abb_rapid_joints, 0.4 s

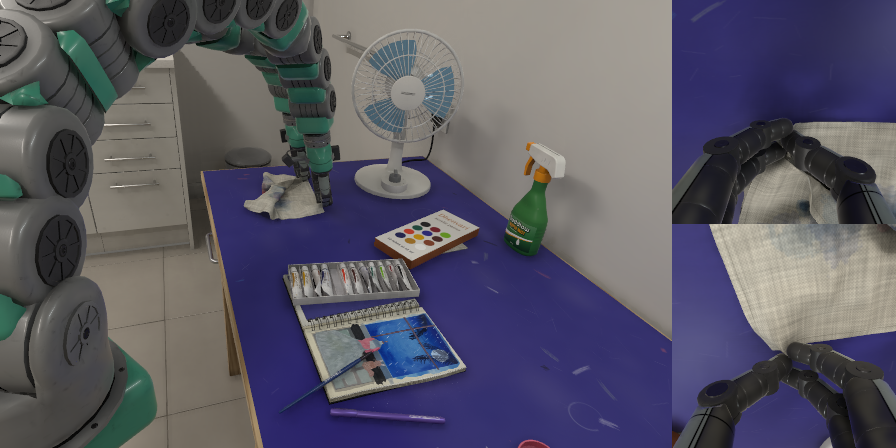R joints -37 18 17 16 -32 18 -23, 733 -58 27, 15 -9 -99, 68 74 4, 0, tips 0 -1 144, 12 10 145, -12 2 147. L joints -36 23 19 8 -9 22 53, 813 78 26, 15 -9 -99, -62 -78 -3, 0, tips 0 6 145, 12 -1 146, -12 -5 147. Camera -11 -615 498, 71 50 -50, 60 -80 7
T_ROB_R: MoveAbsJ [-36.8,18.1,17.3,15.6,-31.6,18.0,-23.3], vmax, fine, tool0;
T_ROB_R: g_MoveTo 0.0;
T_ROB_R: Set_thumb [0.0,-1.4,144.1];
T_ROB_R: Set_index [11.5,10.5,145.0];
T_ROB_R: Set_middle [-11.5,2.2,146.9];
T_ROB_L: MoveAbsJ [-35.7,22.8,19.3,8.1,-8.9,22.2,52.6], vmax, fine, tool0;
T_ROB_L: g_MoveTo 0.0;
T_ROB_L: Set_thumb [0.0,6.0,145.3];
T_ROB_L: Set_index [11.5,-0.7,145.9];
T_ROB_L: Set_middle [-11.5,-5.1,146.7];

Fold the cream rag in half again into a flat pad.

T_ROB_R: MoveAbsJ [-36.7,18.1,17.3,15.6,-31.8,18.0,-23.1], vmax, fine, tool0;
T_ROB_R: Set_thumb [0.0,8.6,138.7];
T_ROB_R: Set_index [11.5,5.8,142.6];
T_ROB_R: Set_middle [-11.5,-9.4,141.4];
T_ROB_L: MoveAbsJ [-35.6,23.0,19.2,7.8,-8.4,22.4,52.5], vmax, fine, tool0;
T_ROB_L: g_MoveTo 0.2;
T_ROB_L: Set_thumb [0.0,-1.0,140.3];
T_ROB_L: Set_index [11.5,2.3,142.8];
T_ROB_L: Set_middle [-11.5,-0.1,142.7];
